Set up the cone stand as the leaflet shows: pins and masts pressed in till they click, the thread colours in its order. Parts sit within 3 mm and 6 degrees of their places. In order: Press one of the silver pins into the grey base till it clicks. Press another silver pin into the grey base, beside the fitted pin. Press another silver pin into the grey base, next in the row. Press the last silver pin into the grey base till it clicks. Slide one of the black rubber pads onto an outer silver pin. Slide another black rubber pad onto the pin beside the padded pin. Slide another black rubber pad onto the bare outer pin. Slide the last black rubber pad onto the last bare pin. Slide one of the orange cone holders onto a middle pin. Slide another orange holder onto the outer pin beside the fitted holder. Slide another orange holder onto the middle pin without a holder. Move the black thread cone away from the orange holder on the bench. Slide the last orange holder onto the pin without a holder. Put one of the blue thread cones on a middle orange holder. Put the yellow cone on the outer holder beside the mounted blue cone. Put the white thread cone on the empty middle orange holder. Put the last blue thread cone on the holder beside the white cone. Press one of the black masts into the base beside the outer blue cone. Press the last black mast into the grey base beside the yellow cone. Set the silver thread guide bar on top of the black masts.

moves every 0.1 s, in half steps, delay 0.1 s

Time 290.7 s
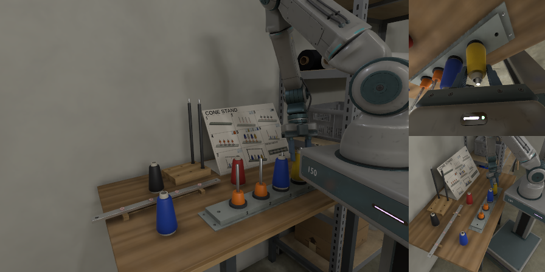C514 R583571437500596471600500499044e556438422

hold
hold
R500500500
R500504500
R500508500500500500524
R500508500
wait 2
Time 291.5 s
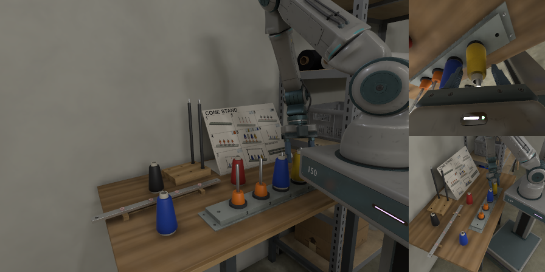C514 R583572437500596471600500499068e555439423

R501496502
R501484504
R501470512
R503460530
R510456553
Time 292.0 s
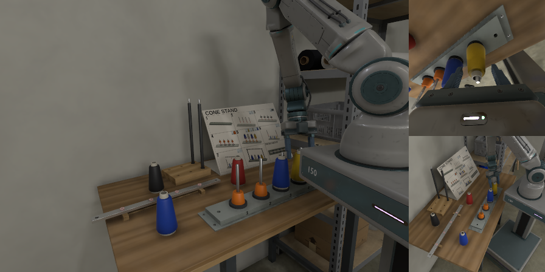C514 R584568439500596471600500499068e556437421

R527466572
R544476582
R561490582
R573498578e526536558
R578506574
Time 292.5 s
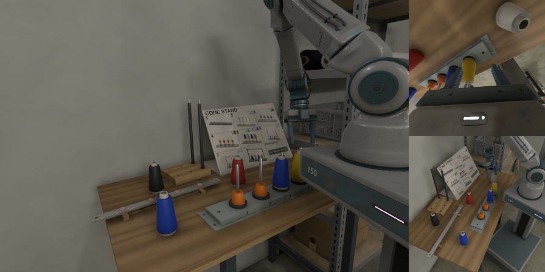C514 R595561459500596471600500499068e560439426

R578510571500498500500
R572512566
R563512558
R547510542
R530508527
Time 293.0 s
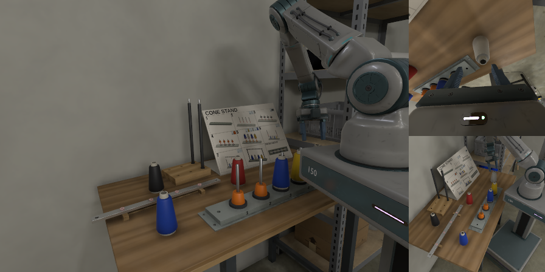C514 R614563476500595470600500500068e570450442

R514504515
hold
hold
hold
hold
R501508494
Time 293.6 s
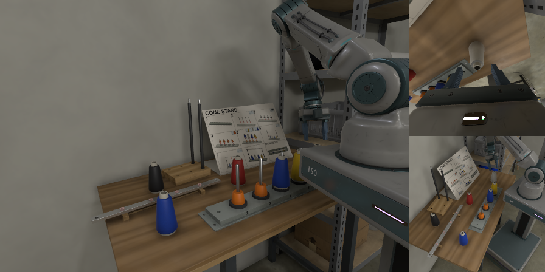C514 R617564479500596470600500500068e572452445

R500518490
R500530487
R501538484
R500544483
R501544484
